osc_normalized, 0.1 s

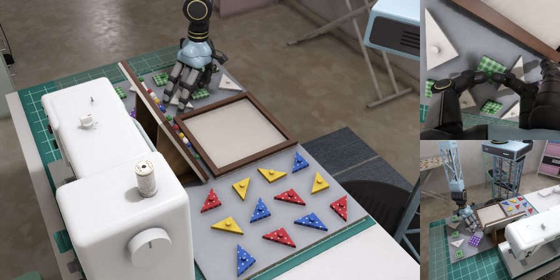R 653 133 39, 1 7 -100, 10 99 8, 6, tips 0 -17 158, 30 108 169, 0 12 160, -30 108 169. Camera 7 1019 863, 41 -60 -69, -84 -55 -2

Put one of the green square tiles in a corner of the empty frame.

[-0.009, 0.004, 0.028, 0.000, 0.000, 0.000, 1.00, 0.000, 0.000, 0.000, 0.000, 0.000, 0.000, 0.000, 0.000, 0.000, 0.000, 0.000, 0.000]
